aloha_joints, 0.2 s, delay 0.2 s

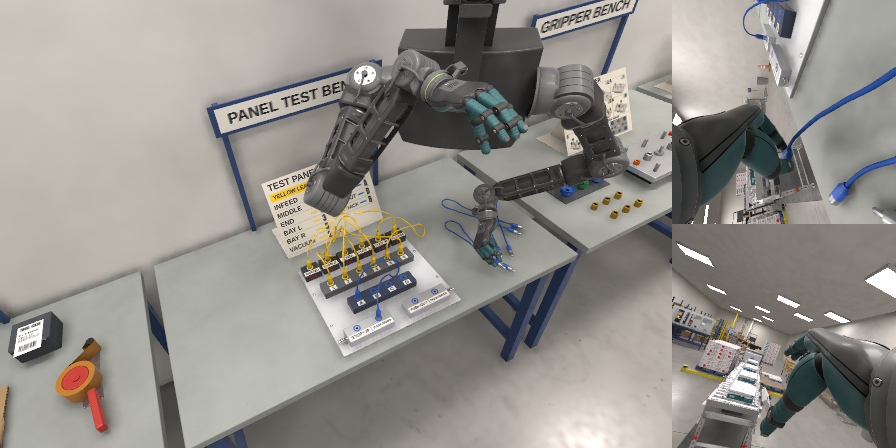R joints 59 12 -35 133 27 -82 47, 439 58 738, 47 60 -65, 63 28 72, 96, tips 15 -12 123, 21 106 124, 4 106 125, -13 107 122. L joints -26 39 -77 106 -77 -82 54, 95 179 73, 43 61 -66, -82 57 0, 3, tips 14 -34 124, 16 -58 126, 7 -45 62, -10 -42 56. Torso joints 566. Base. Camera 1067 -33 1109, -70 -24 -68, -25 97 -9
[-0.450, 0.689, -1.335, 1.855, -1.338, -1.435, 0.939, 0.03, 0.014, -0.034, 0.124, 0.016, -0.058, 0.126, 0.007, -0.045, 0.062, -0.010, -0.042, 0.056, 1.030, 0.207, -0.604, 2.325, 0.479, -1.427, 0.822, 1.00, 0.015, -0.012, 0.123, 0.021, 0.106, 0.124, 0.004, 0.106, 0.125, -0.013, 0.107, 0.122, 0.566, 0.000, 0.000, 0.000]

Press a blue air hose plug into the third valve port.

[-0.427, 0.746, -1.355, 2.019, -1.253, -1.369, 0.873, 0.00, 0.018, -0.052, 0.118, 0.018, -0.041, 0.119, 0.007, -0.045, 0.062, -0.010, -0.042, 0.056, 1.030, 0.207, -0.605, 2.325, 0.479, -1.427, 0.822, 1.00, 0.015, -0.012, 0.123, 0.021, 0.106, 0.124, 0.004, 0.106, 0.125, -0.013, 0.107, 0.122, 0.566, 0.000, 0.000, 0.000]
